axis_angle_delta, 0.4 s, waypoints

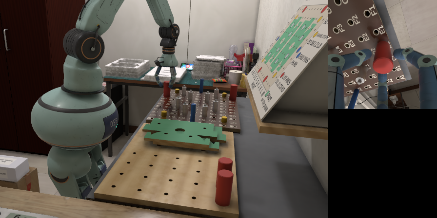R 261 335 960, 1 -1 -100, -58 81 -2, 43, tips 0 -30 146, 26 16 146, -25 15 146. Base. Camera 500 -1054 1311, -17 93 -32, 98 19 3

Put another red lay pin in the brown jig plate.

position: 0.0 0.0 0.4; gripper: 4.8; thumb: 0.0 -0.1 0.1; index: 0.2 0.1 0.0; middle: -0.4 0.1 0.1
